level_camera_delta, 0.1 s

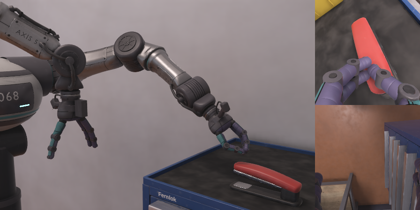R -168 195 651, 0 100 0, 64 0 77, 83, tips 0 -50 96, 8 49 97, -8 49 97. L 183 215 708, 59 65 -49, -81 45 -38, 0, tips 0 6 96, 8 -2 97, -8 -2 97. Camera 307, 0 17 99, 100 0 0

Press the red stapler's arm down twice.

R500500500 L500500500t500487492i500511494m500511494
